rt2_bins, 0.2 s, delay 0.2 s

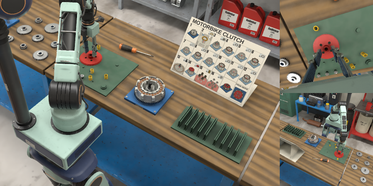R 511 306 941, 0 0 -100, 1 -100 0, 42. Base. Camera -550 -662 2113, 59 36 -72, 56 -83 5

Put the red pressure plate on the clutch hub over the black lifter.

0 127 128 125 128 128 128 178 128 128 128
